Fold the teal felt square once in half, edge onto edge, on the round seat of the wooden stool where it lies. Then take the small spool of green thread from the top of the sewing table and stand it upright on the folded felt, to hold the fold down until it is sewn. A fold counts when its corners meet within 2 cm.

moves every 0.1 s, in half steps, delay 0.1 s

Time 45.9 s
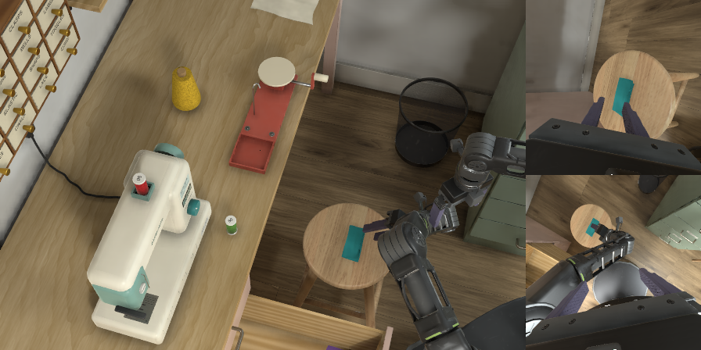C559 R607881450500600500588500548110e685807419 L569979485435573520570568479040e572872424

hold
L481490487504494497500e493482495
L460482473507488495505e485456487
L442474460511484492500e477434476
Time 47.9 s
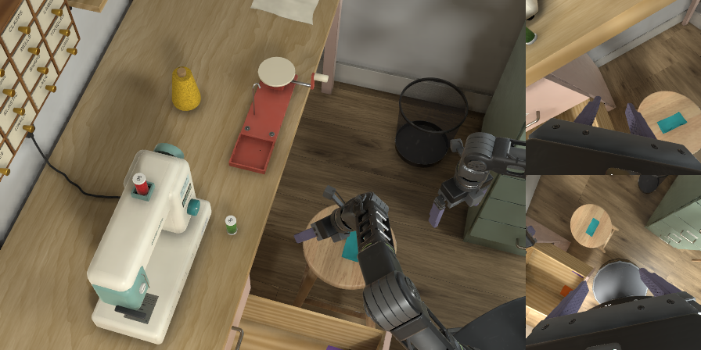C559 R606881450500600500588500548110e685808419 L516917456448584518573532560055e556820368

L453408490515478491500
L447412488513480492500
L441416487513482492500
L432422486513484492500
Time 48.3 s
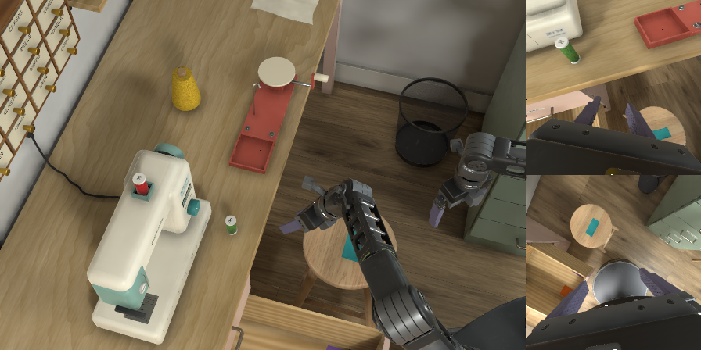C559 R606881450500600500588500548110e685808419 L505897454451585519564520574055e559817361

L426426483511484494500
L421432482511482494500
L423436482511482494500
L426440483511484494500
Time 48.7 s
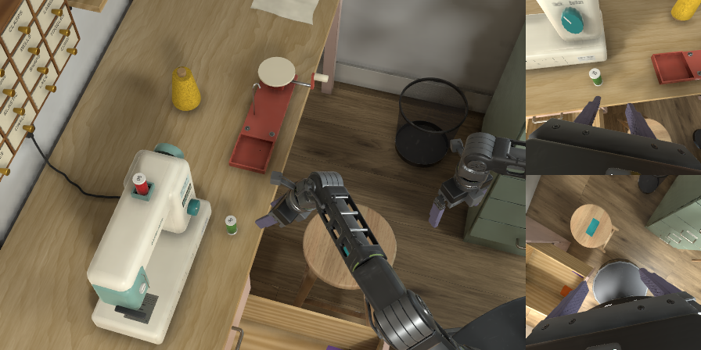C559 R606881450500600500588500548110e685808419 L488881451454586521555509583055e556818361

L432446484511486494500
L447458488509490496500
L466470490506492499500
L485484495
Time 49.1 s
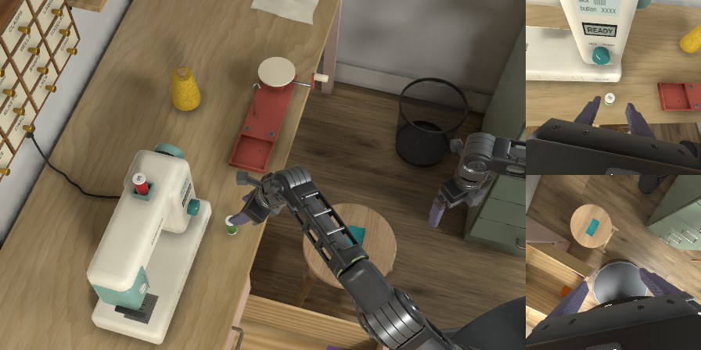C559 R606881450500600500588500548110e685808419 L475871448456587523547500588055e553821363

hold
hold
hold
hold
hold
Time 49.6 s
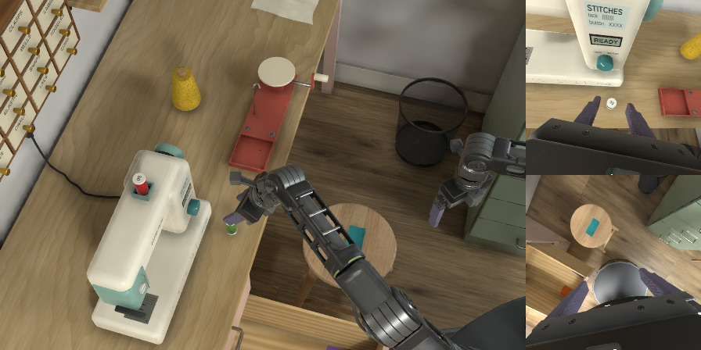C559 R606881450500600500588500548110e685808419 L473870448455587523546500589055e553821364

hold
L504496499
hold
L504498499
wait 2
L496520503500500500497
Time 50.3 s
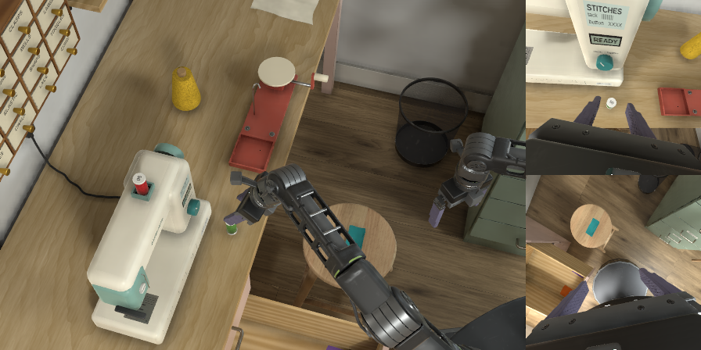C559 R606881450500600500588500548110e685808419 L474870448455587523546500589055e553821364

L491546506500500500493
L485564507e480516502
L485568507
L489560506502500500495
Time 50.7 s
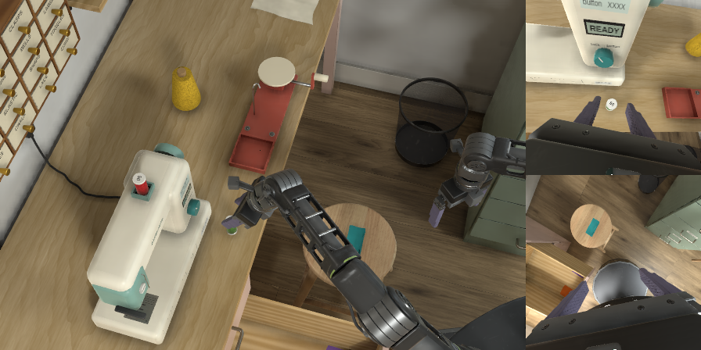C559 R606881450500600500588500548110e685807419 L471881449456587523546500589048e549824364

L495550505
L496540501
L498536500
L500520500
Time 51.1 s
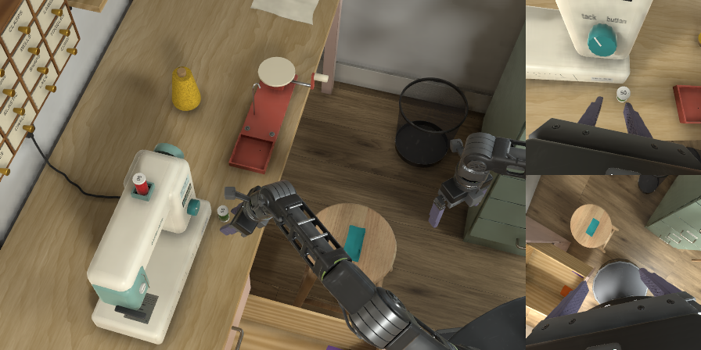C559 R606881450500600500588500548110e685807419 L469892450456587523546500589047e547826365

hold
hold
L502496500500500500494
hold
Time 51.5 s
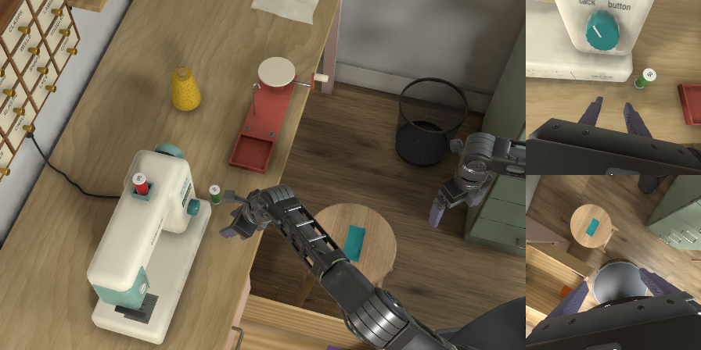C559 R606881450500600500588500548110e685807419 L469894450456587523546500589047e547826365

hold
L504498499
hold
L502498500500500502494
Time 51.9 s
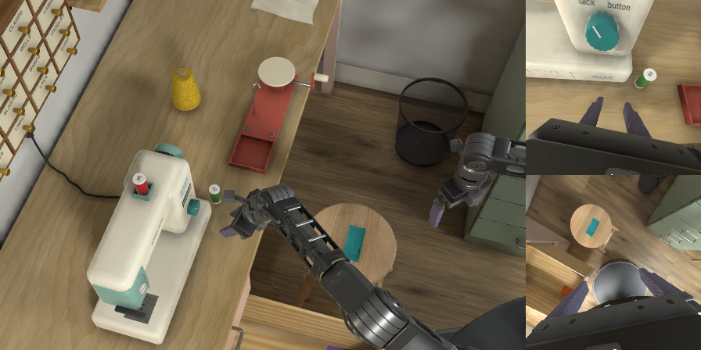C559 R606881450500600500588500548110e685807419 L469894450456587523546500589041e547826365

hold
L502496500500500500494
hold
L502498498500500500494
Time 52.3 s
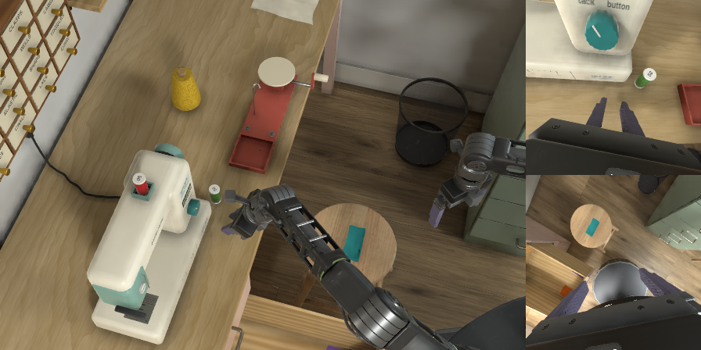C559 R606881450500600500588500548110e685807419 L469894450456587523546500589028e547826365

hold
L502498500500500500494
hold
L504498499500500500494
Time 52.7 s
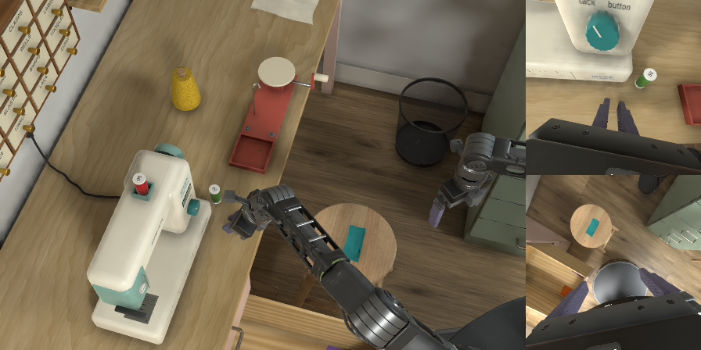C559 R606881450500600500588500548110e685807419 L469894450456587523546500589016e547826365

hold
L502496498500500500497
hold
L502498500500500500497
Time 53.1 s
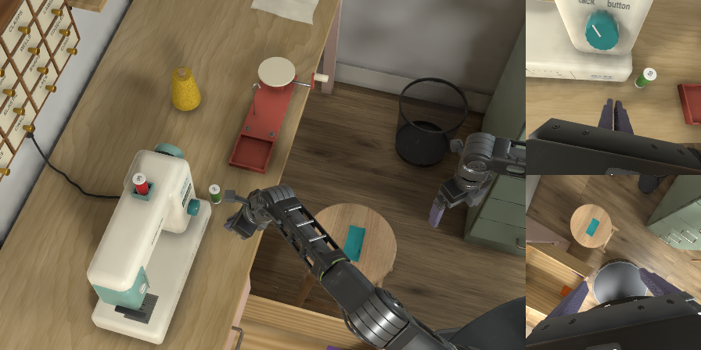C559 R606881450500600500588500548110e685807419 L469894450456587523546500589005e547826365

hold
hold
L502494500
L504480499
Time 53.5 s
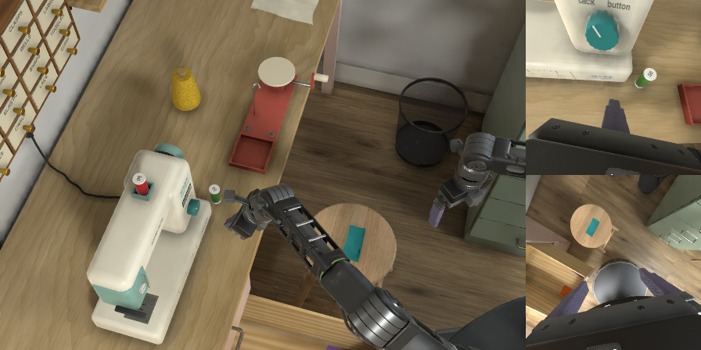C559 R606881450500600500588500548110e685807419 L469894450456587523546500589000e547826365

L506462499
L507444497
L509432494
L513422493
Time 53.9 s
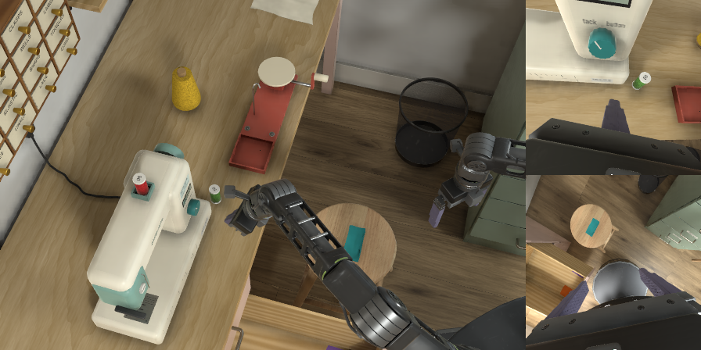C559 R606881450500600500588500548110e685807419 L470885450456587523546500589000e549824365

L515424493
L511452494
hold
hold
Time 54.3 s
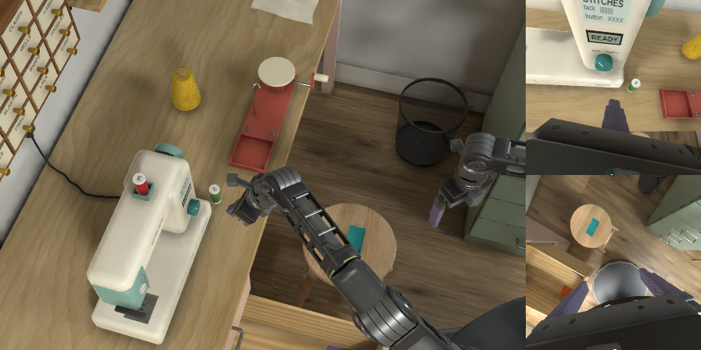C559 R606881450500600500588500548110e685807419 L472873449456587523546500589000e551822365

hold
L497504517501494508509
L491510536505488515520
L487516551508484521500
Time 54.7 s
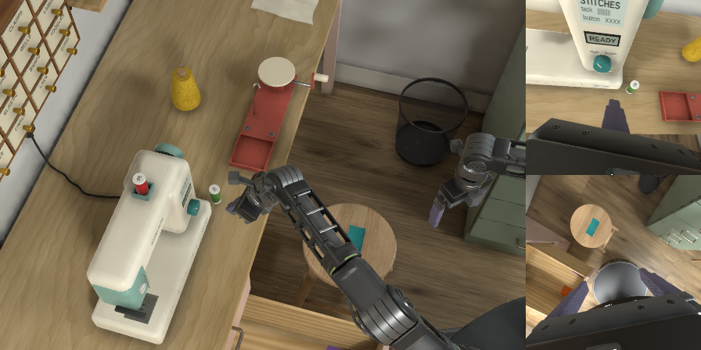C559 R606881450500600500588500548110e685807419 L470875454449583522540501591000e551823367

L488518557509482525532
L489518559509480527500
L488516557511482524538
L491512549508486521500e496522543
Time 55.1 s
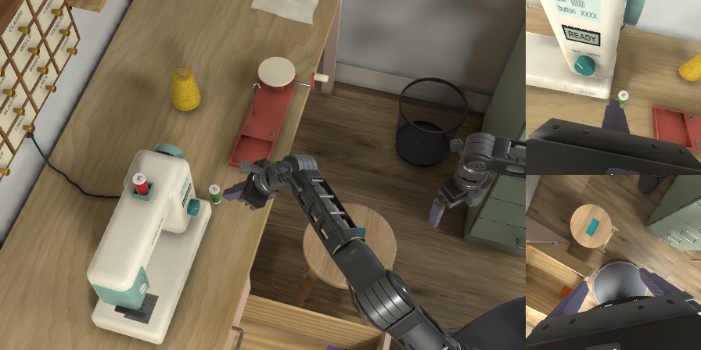C559 R606881450500600500588500548110e685807419 L467879465434572519529501596004e551826377

L494508534505490515500
L497502517504494509500
hold
hold
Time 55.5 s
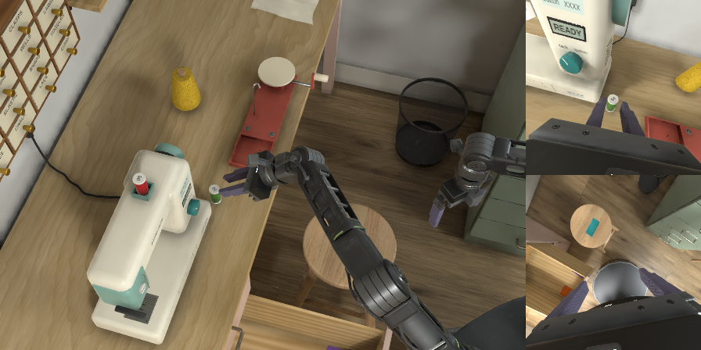C559 R606881450500600500588500548110e685807419 L466880470428567517524500597038e551829381

hold
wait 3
L500500498
hold
hold
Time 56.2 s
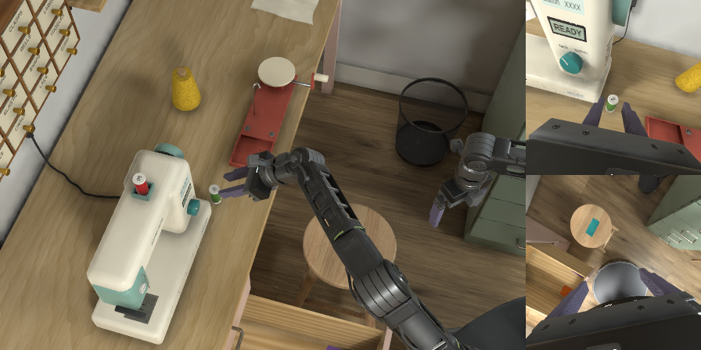C559 R606881450500600500588500548110e685807419 L466880470428567518524500597038e551829381

hold
L494514501
L484530503
L480534504
L483528505
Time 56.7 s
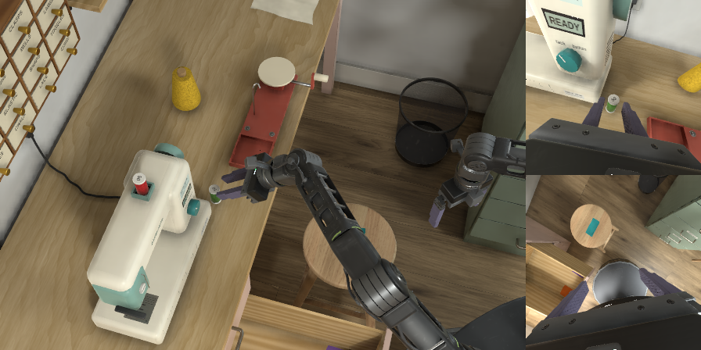C559 R606881450500600500588500548110e685807419 L463885470428567517524500597038e549831383

L485524505
L484518503
L484516503
L486514503
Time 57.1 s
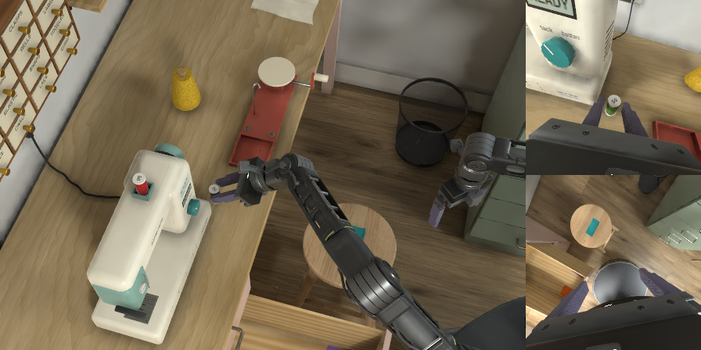C559 R606881450500600500588500548110e685807419 L459890472428567517524500597038e547835385

L492508500
hold
hold
L504496499500500500494
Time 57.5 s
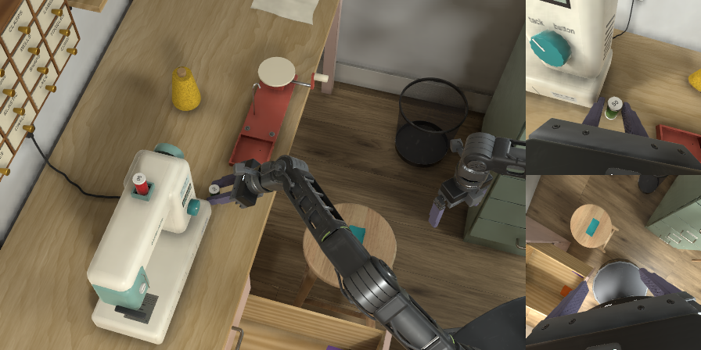C559 R606881450500600500588500548110e685807419 L458892472428567517524500597038e547836386

hold
hold
L502498500
hold
L502498500500500500494
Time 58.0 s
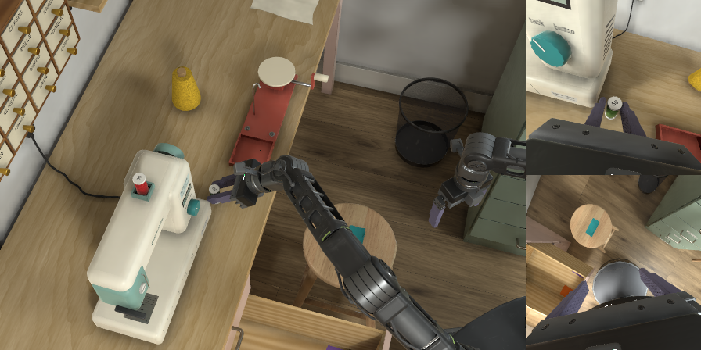C559 R606881450500600500588500548110e685807419 L458892472428567517524500597032e547836386

hold
L502498498500500500494
hold
L502498498500500500494
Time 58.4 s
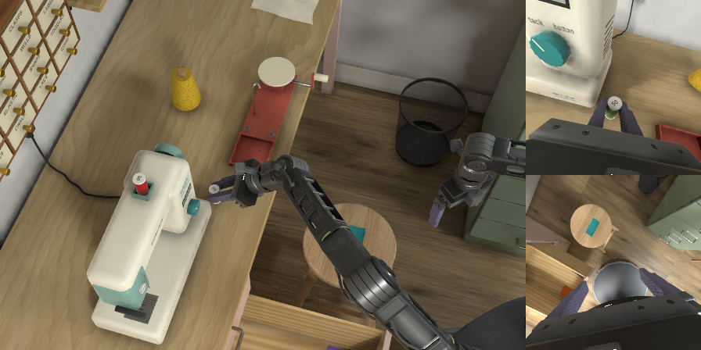C559 R606881450500600500588500548110e685807419 L458892472428567517524500597026e547836386

L502494500
L504480499
L508464499
L515448495
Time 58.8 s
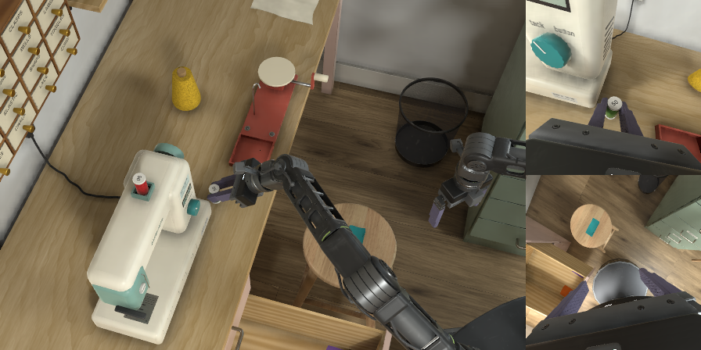C559 R606881450500600500588500548110e685807419 L458890472428567517524500597026e547835386

L523438494
L531432492
L535436493
L523460494
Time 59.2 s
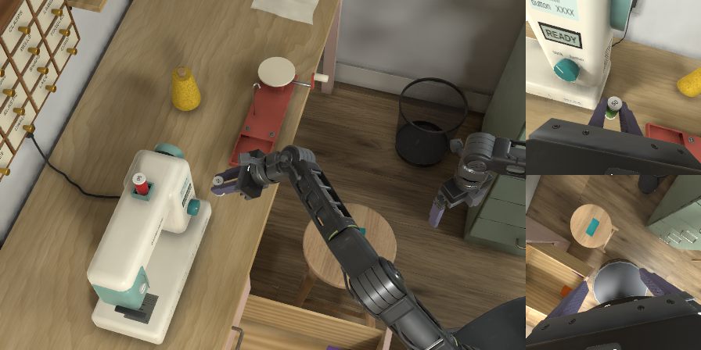C559 R606881450500600500588500548110e685807419 L463876471428567518524500597026e551829383

L509484496
hold
hold
L526504495500506500500
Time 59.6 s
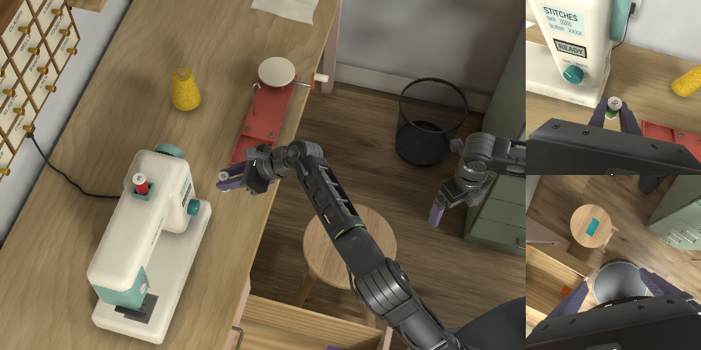C559 R606881450500600500588500548110e685807419 L465873470428567517524500597026e552829382

L553508490500516500500
L579508485502524500500
L595514484500528500500
L603522485500530500500
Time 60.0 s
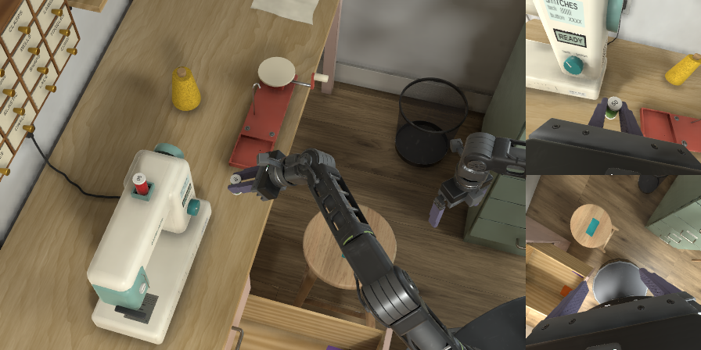C559 R606881450500600500588500548110e685807419 L478875468430566527537500593026e557819369

L605530486500532498500
L600542493500530498500
L594556501500526498500
L585570508498524498500
